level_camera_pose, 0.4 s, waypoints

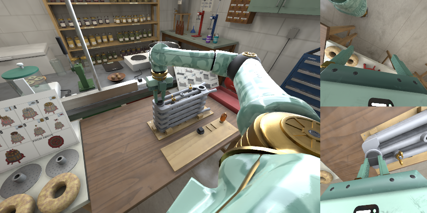R -3 369 489, 0 100 0, 94 0 35, 25. L -435 291 -219, 1 100 0, -69 1 -73, 110. Base. Head -46 40. Camera 580, 0 65 76, 100 0 0
R499592372500600500594500535025 L391573195501600500431501427110 B500500500 E500500

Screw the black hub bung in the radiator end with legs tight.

R499592372500600500582500443015
